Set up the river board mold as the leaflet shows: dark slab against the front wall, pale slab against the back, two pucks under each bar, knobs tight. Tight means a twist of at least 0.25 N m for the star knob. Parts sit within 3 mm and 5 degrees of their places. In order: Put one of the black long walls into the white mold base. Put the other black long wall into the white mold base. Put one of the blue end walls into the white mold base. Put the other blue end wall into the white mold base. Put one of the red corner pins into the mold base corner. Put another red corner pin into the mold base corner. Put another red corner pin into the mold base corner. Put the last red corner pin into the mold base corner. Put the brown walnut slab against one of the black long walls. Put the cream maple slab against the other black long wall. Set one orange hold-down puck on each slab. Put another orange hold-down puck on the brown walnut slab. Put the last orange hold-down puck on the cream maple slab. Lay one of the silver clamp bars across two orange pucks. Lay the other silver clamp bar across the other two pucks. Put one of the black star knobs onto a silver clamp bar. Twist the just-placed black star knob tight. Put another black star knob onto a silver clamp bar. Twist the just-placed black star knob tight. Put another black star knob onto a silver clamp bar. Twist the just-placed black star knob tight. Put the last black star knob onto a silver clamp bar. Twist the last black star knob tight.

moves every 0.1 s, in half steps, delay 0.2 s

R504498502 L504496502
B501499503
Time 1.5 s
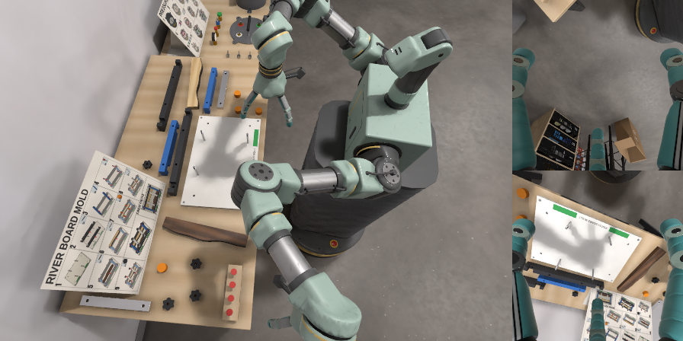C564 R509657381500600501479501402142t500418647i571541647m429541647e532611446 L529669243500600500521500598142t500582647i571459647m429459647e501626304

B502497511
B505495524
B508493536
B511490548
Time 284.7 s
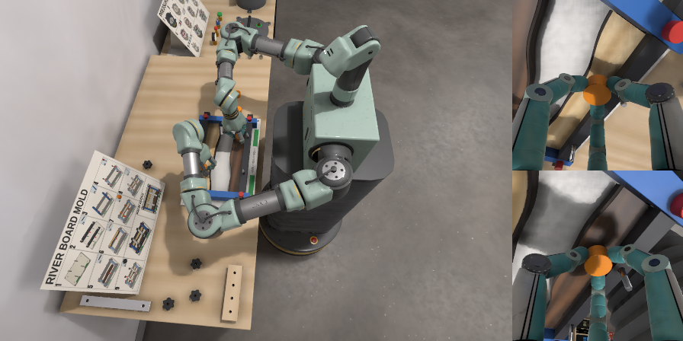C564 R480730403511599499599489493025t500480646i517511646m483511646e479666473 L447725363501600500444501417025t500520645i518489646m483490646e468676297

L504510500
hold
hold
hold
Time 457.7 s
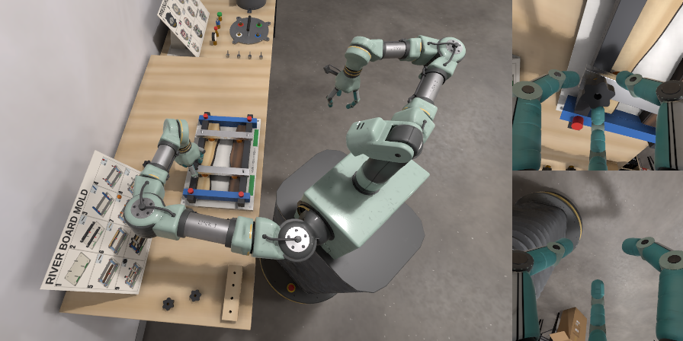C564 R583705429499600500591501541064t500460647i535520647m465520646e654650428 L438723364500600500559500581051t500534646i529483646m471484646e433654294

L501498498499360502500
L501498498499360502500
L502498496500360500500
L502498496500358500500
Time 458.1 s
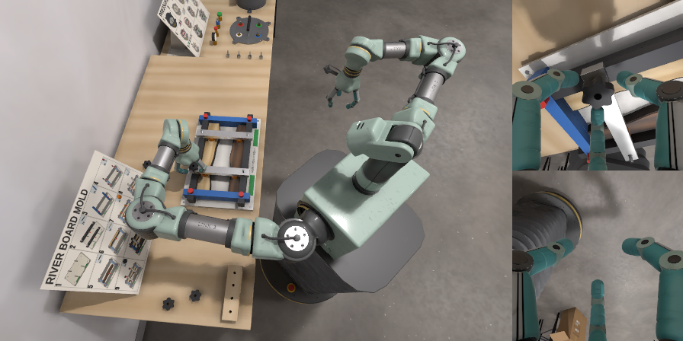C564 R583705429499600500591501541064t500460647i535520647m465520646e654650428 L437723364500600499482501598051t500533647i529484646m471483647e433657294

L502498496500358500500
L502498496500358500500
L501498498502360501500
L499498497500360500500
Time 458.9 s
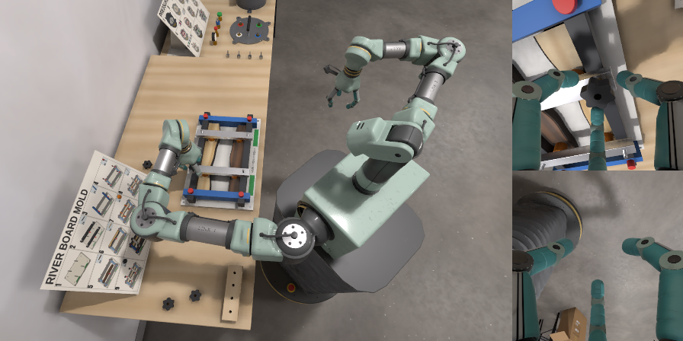C564 R583705429499600500591501541064t500460647i535520647m465520646e654650428 L437723364501600500402501478050t500533647i528484646m471483647e433666293

L499498497500358500500
L501498498500358500500
L501498498500358500500
L501498498500360500500
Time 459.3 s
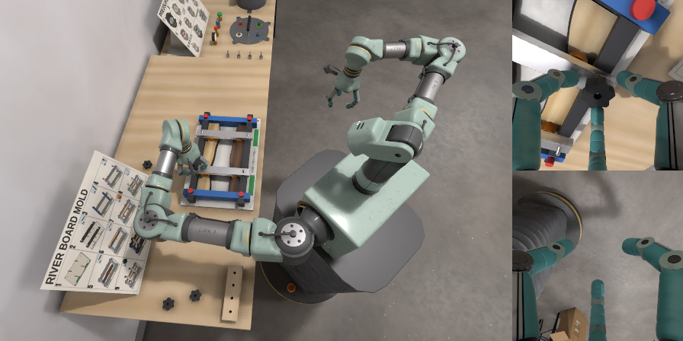C564 R583705429499600500591501541064t500460647i535520647m465520646e654650428 L437723364501600500448500414050t500533647i528484646m471483647e433670293

L501498498500368500500
L501498498500404500500
L502498496
L502498496500482500500
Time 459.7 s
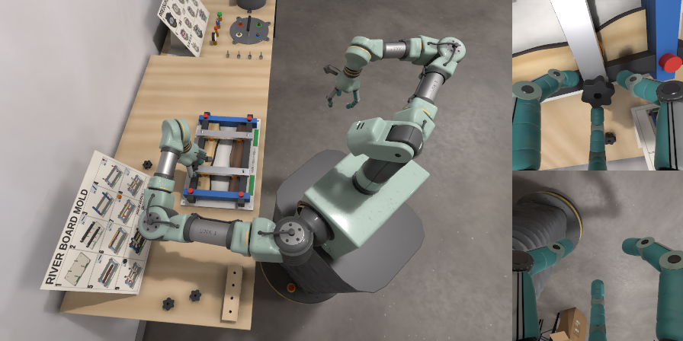C564 R583705429499600500591501541064t500460647i535520647m465520646e654650428 L438723364500600500525500403050t500533647i528484646m471483647e434675294

hold
hold
hold
Lt500495500i496502500m504503500
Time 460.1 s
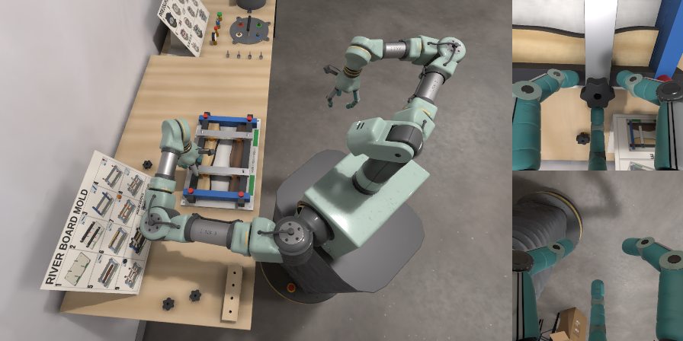C564 R583705429499600500591501541064t500460647i535520647m465520646e654650428 L438723364500600500547500412050t500533647i528484646m471483647e434677295

hold
Lt500495500i496502500m504503500
Lt500495500i496502500m504503500
Lt500495500i496502500m504502500
Lt500495500i496503500m505502500
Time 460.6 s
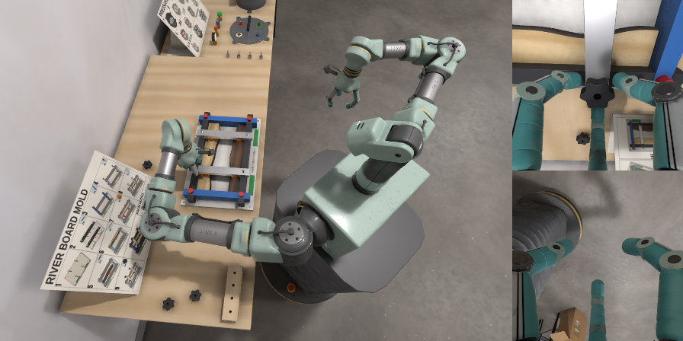C564 R583705429499600500591501541064t500460647i535520647m465520646e654650428 L438723364500600500547500412042t500528647i525485646m475486647e434677295

Lt500495500i496503500m505502500
Lt500499500i496503500m505503500
Lt500497499i497502499m503502499
Lt500492496i491505495m509506495
Lt500487494i485508492m515509492
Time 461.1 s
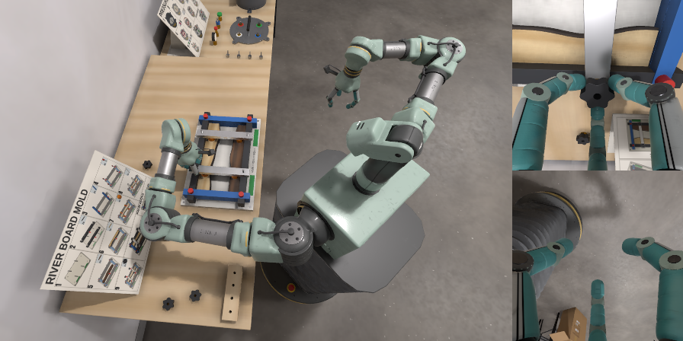C564 R583705429499600500591501541064t500460647i535520647m465520646e654650428 L438723364500600500547500412031t500523647i521488647m480488648e434677295

Lt500486494i484509492m517510491
hold
Lm516509492
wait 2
L499496497500516500500
L499496497500544500500
L499496497500570500500
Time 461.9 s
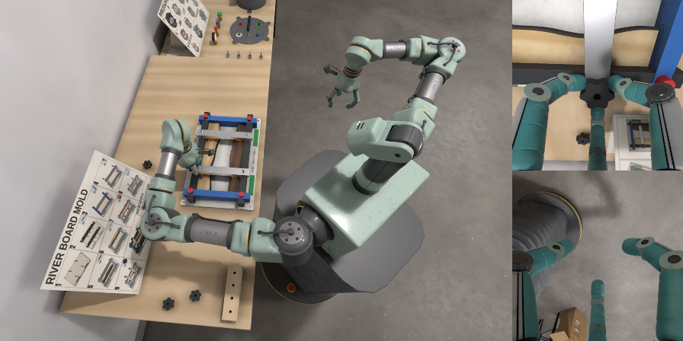C564 R583705429499600500591501541064t500460647i535520647m465520646e654650428 L438723364500600500547500412028t500522646i519489646m481489646e434677295

L501498498500584500500
L501498498500590500500
L501498498500592500500
L501498498500592500500
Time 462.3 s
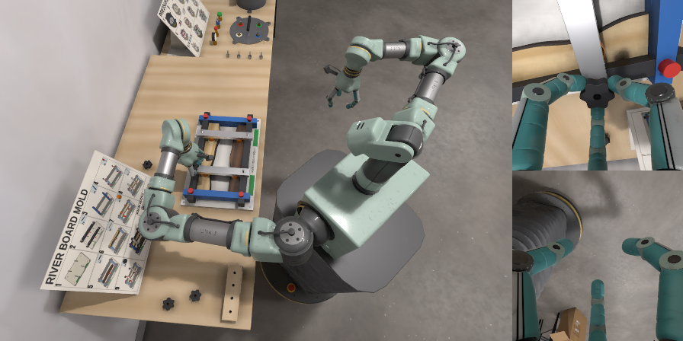C564 R583705429499600500591501541064t500460647i535520647m465520646e654650428 L438723364500600500517500401028t500522646i519489646m481489646e434675294

L501498498501592498500
L501498498501590498500
L501498498501590498500
L501498498500590500500
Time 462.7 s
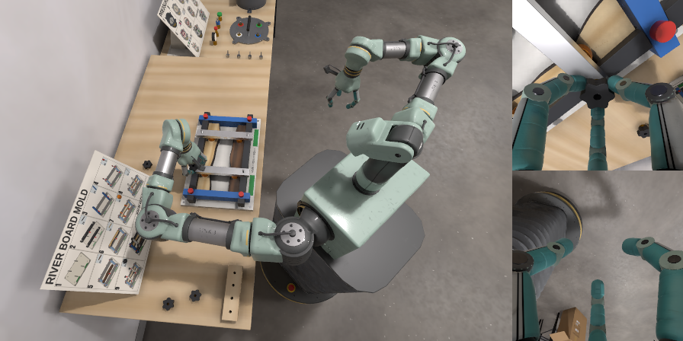C564 R583705429499600500591501541064t500460647i535520647m465520646e654650428 L438723363500600500472500404028t500522646i519488646m480489646e433671294

L501498498500592500500
L501498498500592500500
L501498498500592500500
L501498498500592500500
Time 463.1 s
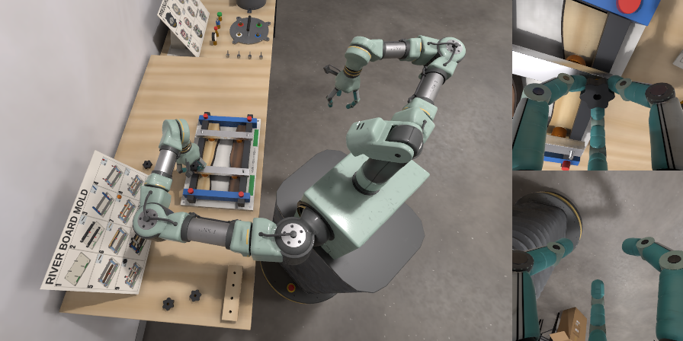C564 R583705429499600500591501541064t500460647i535520647m465520646e654650428 L437723364501600500428500431028t500522646i519488646m480489646e433668294

L501498498502592501500
L501500498500590500500i486510493
L502500496500590500500
L501498498500590500500
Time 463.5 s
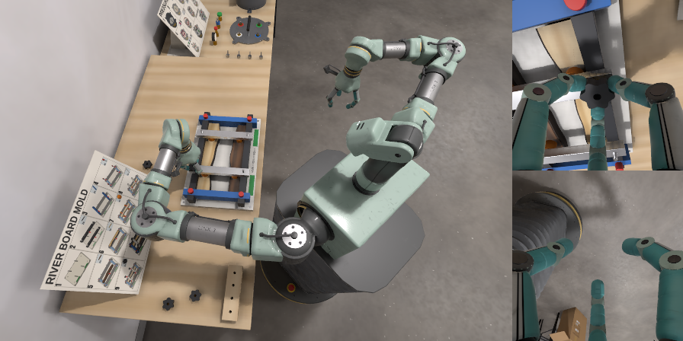C564 R583705429499600500591501541064t500460647i535520647m465520646e654650428 L437723364500600499401500483028t500522646i519488646m480489646e433665293

L502498496500592500500
L502498496500592500500
L502498496500592500500
L502498496500592500500
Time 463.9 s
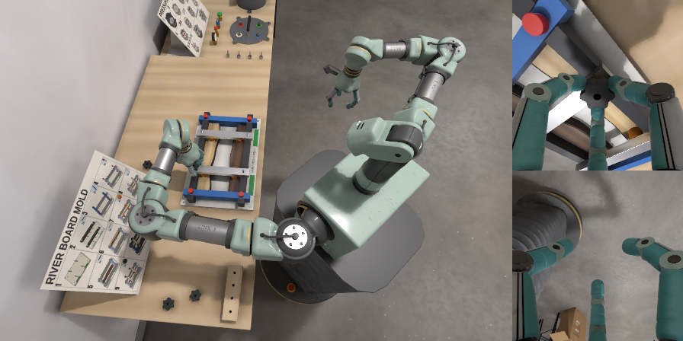C564 R583705429499600500591501541064t500460647i535520647m465520646e654650428 L437723364500600499406500534028t500522646i519489646m481489646e433662293

L502498496500592500500
L502498496500592500500
L502498496500590500500
L501498498500590500500
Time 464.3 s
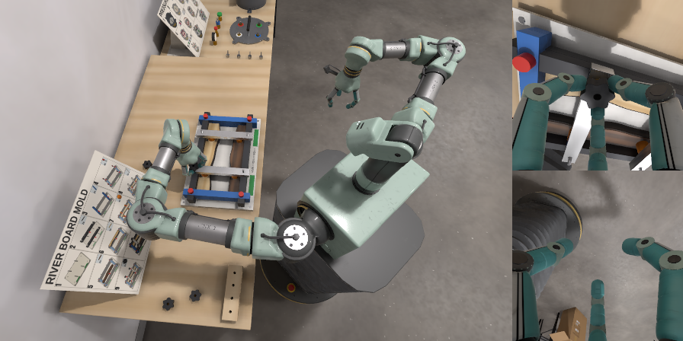C564 R583705429499600500591501541064t500460647i535520647m465520646e654650428 L437723364499600499436500577028t500522646i519489646m481489646e433659293

L502498496500590500500
L499498497500592500500
L500498496500592500500
L500498496500592500500
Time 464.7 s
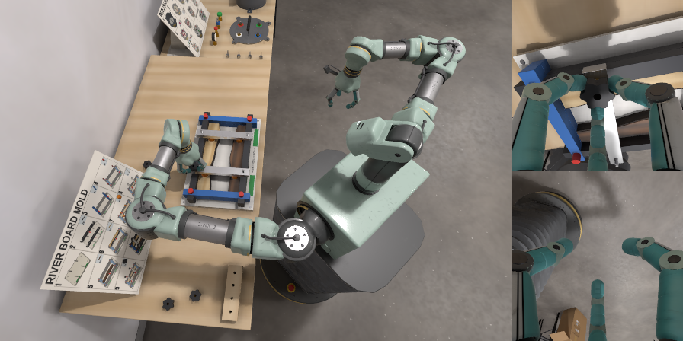C564 R583705429499600500591501541064t500460647i535520647m465520646e654650428 L437723364499600500482500598028t500522646i519489646m481489646e433657294

L500498496500592500500
L499498497500592500500
L499500497500592500500
L499500497500590500500
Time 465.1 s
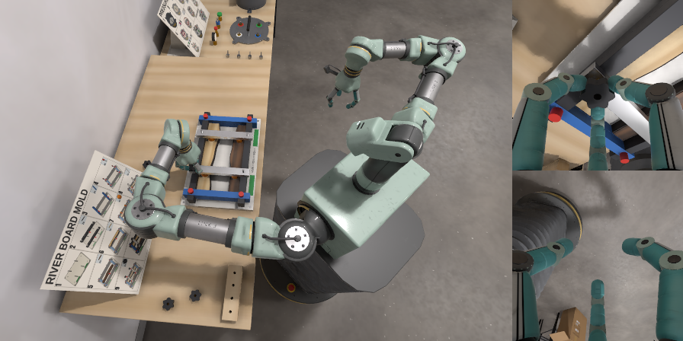C564 R583705430499600500591501541064t500460647i535520647m465520646e654650428 L438723364499600500534500594028t500522646i519489646m481489646e433655294

L499498497500590500500
L499498497500590500500
L499498497500592500500
L499498497500592500500
